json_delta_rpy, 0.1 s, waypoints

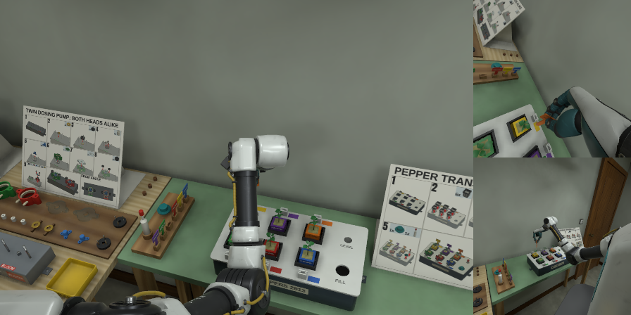R 586 -354 228, 5 1 -100, 96 28 5, 0, tips 15 41 124, 24 53 125, 6 54 125, -10 42 56, -22 42 51. Base. Camera -259 -368 997, 78 5 -63, 2 -100 -6

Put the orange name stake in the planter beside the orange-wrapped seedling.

{"arm": {"position": {"x": -9.0, "y": -97.6, "z": -6.7}, "rotation": {"roll": -0.3, "pitch": 0.4, "yaw": -18.5}, "thumb": {"thumb_x": 1.9, "thumb_y": 13.4, "thumb_z": -5.1}, "index": {"index_x": -2.0, "index_y": -7.7, "index_z": -3.0}, "middle": {"middle_x": -0.3, "middle_y": -6.6, "middle_z": -3.0}, "ring": {"ring_x": -0.1, "ring_y": -0.2, "ring_z": 0.5}, "little": {"little_x": 0.7, "little_y": -0.8, "little_z": 1.7}}, "base": {"forward": -0.3, "left": 0.7, "turn_left": -0.1}}
